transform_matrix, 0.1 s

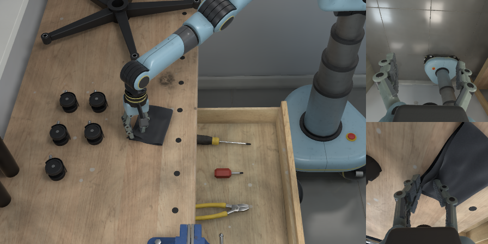R 491 -749 174, 10 -12 -99, -37 92 -15, 26. L 615 241 204, -1 0 -100, 0 -100 0, 104. Camera 1361 -504 1362, -60 -7 -80, -3 100 -6
right matrix: -0.922 -0.373 0.103 0.491 -0.384 0.916 -0.117 -0.749 -0.051 -0.147 -0.988 0.174; gripper: 0.026
left matrix: 1.000 0.000 -0.014 0.615 0.000 -1.000 -0.001 0.241 -0.014 0.001 -1.000 0.204; gripper: 0.104

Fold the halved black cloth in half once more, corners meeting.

right matrix: -0.922 -0.374 0.101 0.490 -0.383 0.917 -0.108 -0.747 -0.052 -0.138 -0.989 0.173; gripper: 0.016
